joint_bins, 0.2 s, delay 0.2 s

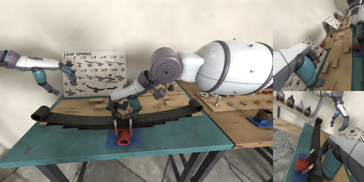R joints 135 47 -89 127 92 -51 11, 576 25 100, 2 7 -100, 31 95 7, 2, tips 24 42 133, 27 73 136, 9 54 86. L joints -25 105 70 110 116 -45 -20, 718 298 170, 17 -20 -97, -63 73 -26, 57, tips 21 -19 153, 30 -97 155, 6 -96 155. Torso joints 281. Base. Head -4 31. Camera 267 -6 403, 85 -6 -52, -7 -100 0

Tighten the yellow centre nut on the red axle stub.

128 128 128 128 128 128 128 13 128 128 128 127 129 128 128 128 128 128 128 128 128 128 128 128 121 128 128 128 128 128 128 128 128 128 128 128 128 128 128 128
